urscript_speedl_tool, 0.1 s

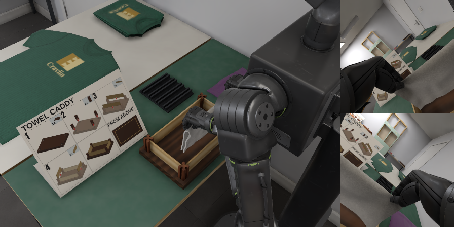R 208 856 873, -28 92 27, -66 -39 64, 1, tips 12 26 105, 15 39 104, 3 39 106, -11 38 102, -24 40 91. L 76 858 735, -28 92 27, 66 39 -64, 0, tips 12 -27 105, 16 -40 105, 3 -40 106, -11 -38 102, -24 -40 92. Base. Camera 1106, 0 74 67, 100 0 0

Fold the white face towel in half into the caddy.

speedl(in_tool([0.002, -0.020, 0.042, 0.00, 0.00, 0.00]), a=5) # right
rq_move(255) # right
set_thumb([0.000, 0.000, 0.000]) # right
set_index([0.000, 0.000, 0.000]) # right
set_middle([0.000, 0.000, 0.000]) # right
set_ring([0.000, 0.000, 0.000]) # right
set_little([0.000, 0.000, 0.000]) # right
speedl(in_tool([-0.002, 0.020, 0.042, 0.00, 0.00, 0.00]), a=5) # left
rq_move(255) # left
set_thumb([0.000, 0.000, 0.000]) # left
set_index([0.000, 0.000, 0.000]) # left
set_middle([0.000, 0.000, 0.000]) # left
set_ring([0.000, 0.000, 0.000]) # left
set_little([0.000, 0.000, 0.000]) # left
set_base([0.000, 0.000, 0.00])
